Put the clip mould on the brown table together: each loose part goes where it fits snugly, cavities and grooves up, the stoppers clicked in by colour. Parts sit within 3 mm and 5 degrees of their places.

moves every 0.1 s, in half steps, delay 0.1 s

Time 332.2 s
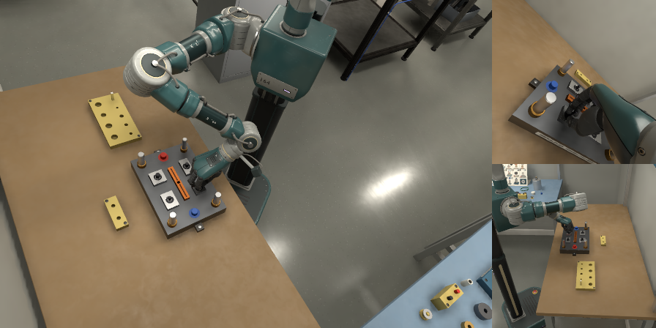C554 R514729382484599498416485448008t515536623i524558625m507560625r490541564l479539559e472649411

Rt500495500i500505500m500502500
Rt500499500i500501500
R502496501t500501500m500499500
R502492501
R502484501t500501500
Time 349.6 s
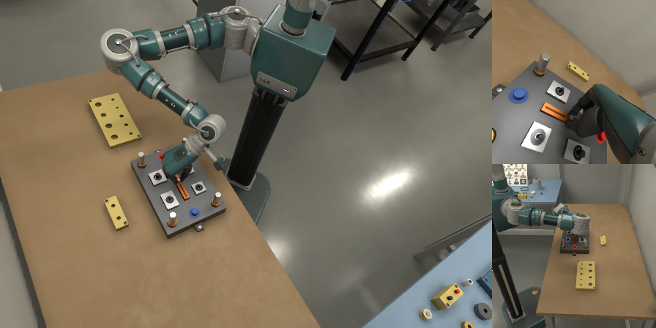C554 R495730384503600501411503455002t515531625i517551625m506545563r490543556l478541551e450662440

Rt500498500i499503501
Rt500495500i498508501m500499502r500499502l500499501
Rt500490500i497521500m500499506r500499504l500499503
Ri498518500l501498507
Rt500496499i499512499r500499506
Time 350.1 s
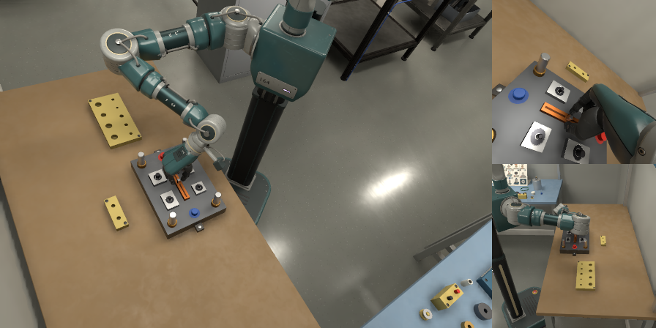C554 R495730384503600501411503455017t515523625i515567627m506544568r490542559l478540554e450662440

Rt500502499i501501498m500500502l500500503
Rt500504500m500500502r500499505l500500502
Ri500497499m500500502r500500502l500500502
R504496501t500502500m500500502r500500502
R504494501m500500502
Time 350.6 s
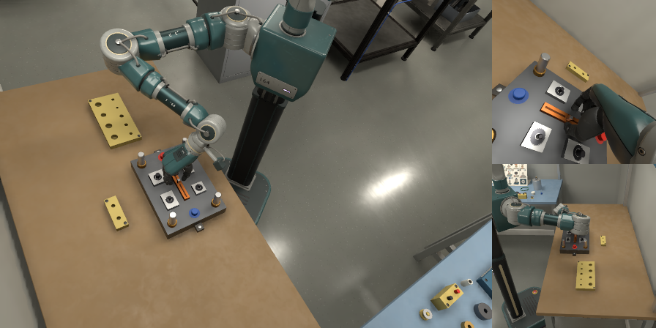C554 R495730384503600501411503455016t515525625i515568625m506544570r490540565l478539559e450662440

R502490501m500500502
R502484501m500500502
R504474501m500500502
R507462503t499496500i500504500
R522444510t499490500i500510500
